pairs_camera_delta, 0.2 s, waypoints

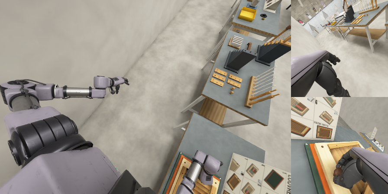R 425 575 727, 1 38 93, 4 92 -38, 22, tips 15 28 124, 22 65 125, 5 66 125, -12 43 56, -28 40 51. L -188 -74 790, 0 40 92, -67 68 -30, 96, tips 15 12 123, 26 -105 124, 5 -106 125, -16 -106 122, -40 -102 103. Base. Camera 954, 0 -40 -92

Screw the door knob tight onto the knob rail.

R: position x=+0 y=+1 z=-1 rotation rx=+0.0 ry=+8.4 rz=+21.9 grip=-15 thumb thumb_x=+2 thumb_y=+22 thumb_z=-7 index index_x=-1 index_y=-11 index_z=-3 middle middle_x=+0 middle_y=-11 middle_z=-4 ring ring_x=+0 ring_y=+0 ring_z=+0 little little_x=+0 little_y=+0 little_z=+0 | L: rotation rx=-0.1 ry=+0.0 rz=+0.0 | base forward=+0 left=+0 turn_left=+0.0
